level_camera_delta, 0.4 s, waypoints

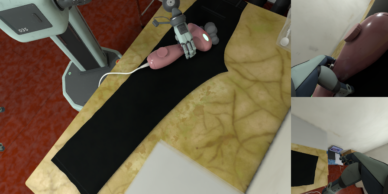R -424 475 105, 0 100 0, 18 0 -98, 81, tips 13 -10 103, 18 89 104, 3 90 105, -11 90 102. L 59 825 496, 14 94 -30, -37 33 87, 64, tips 13 0 104, 18 -76 105, 3 -77 105, -10 -77 102. Camera 856, -12 93 33, 99 13 0

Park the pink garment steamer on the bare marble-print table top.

R500500500500500500500 L497416537499500500498t500499500i500499500m500500500r500500500
